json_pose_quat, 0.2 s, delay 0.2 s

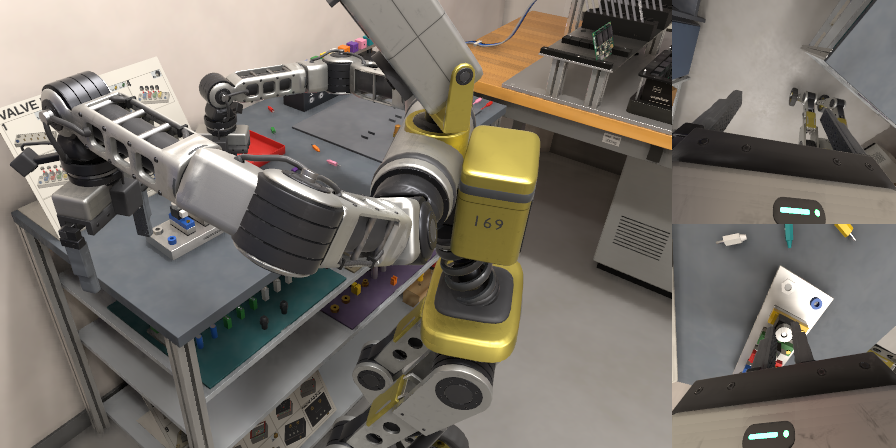R 519 -161 93, 0 -1 -100, -96 -28 0, 21. L 385 383 317, 0 0 -100, 0 -100 0, 110. Base. Camera -65 878 805, 24 -77 -59, -95 -30 1
{"right": {"position": [0.519, -0.161, 0.093], "rotation": [0.002, 0.800, -0.600, 0.003], "gripper": 0.021}, "left": {"position": [0.385, 0.383, 0.317], "rotation": [0.000, -1.000, -0.001, 0.000], "gripper": 0.110}, "base": [0.000, 0.000, 0.000]}

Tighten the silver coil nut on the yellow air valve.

{"right": {"position": [0.518, -0.160, 0.094], "rotation": [-0.002, 0.802, -0.597, 0.001], "gripper": 0.036}}
